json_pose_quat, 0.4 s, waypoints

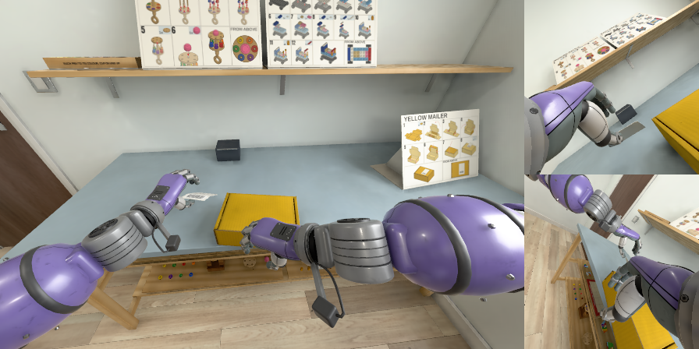R 405 6 105, 19 21 -96, 51 81 28, 44, tips 15 18 124, 21 76 125, 4 77 126, -12 77 122. L 577 202 142, 70 -11 -71, -70 11 -71, 41, tips 15 -19 125, 21 -75 125, 4 -75 125, -12 -76 122. Base. Head 0 36. Camera 193 0 478, 81 0 -58, 0 -100 0
{"right": {"position": [0.405, 0.006, 0.105], "rotation": [0.063, 0.276, 0.950, 0.131], "gripper": 0.044, "thumb": [0.015, 0.018, 0.124], "index": [0.021, 0.076, 0.125], "middle": [0.004, 0.077, 0.126], "ring": [-0.012, 0.077, 0.122]}, "left": {"position": [0.577, 0.202, 0.142], "rotation": [0.248, -0.599, 0.703, -0.292], "gripper": 0.041, "thumb": [0.015, -0.019, 0.125], "index": [0.021, -0.075, 0.125], "middle": [0.004, -0.075, 0.125], "ring": [-0.012, -0.076, 0.122]}, "base": [0.000, 0.000, 0.000], "head": [0.000, 0.620]}

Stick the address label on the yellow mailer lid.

{"right": {"position": [0.405, 0.006, 0.104], "thumb": [0.015, 0.017, 0.124]}, "left": {"position": [0.580, 0.202, 0.142], "thumb": [0.015, -0.018, 0.125]}, "base": [-0.002, 0.000, 0.000]}
